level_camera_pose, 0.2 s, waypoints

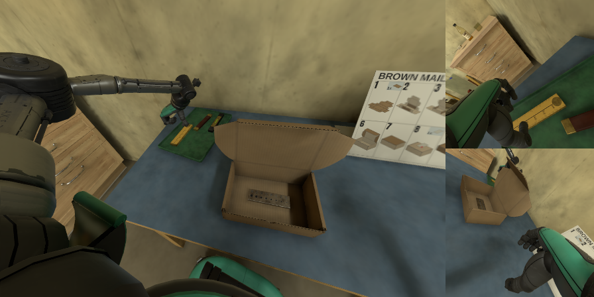R 455 313 77, -13 97 19, -54 -23 81, 71, tips 15 4 125, 21 90 125, 4 90 125, -12 91 121, -27 90 109. L -229 414 538, -1 100 0, 93 1 -37, 30, tips 16 -16 108, 16 -78 108, 6 -44 74, -10 -40 66, -22 -39 60. Base. Head 25 40. Camera 1282, -4 73 68, 100 6 0
R614578269487597519446477581071t500500500i500500500m500500500r500500500l500500500 L443603385499600500593501463030t500500500i500500500m500500500r500500500l500500500 B500500500 E500500

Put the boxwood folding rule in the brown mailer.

R614578269487597519445477581071t500501500m500499500r500499500l500502499 L443607385499600500593501463031t500501500i500499500r500500499 E496500
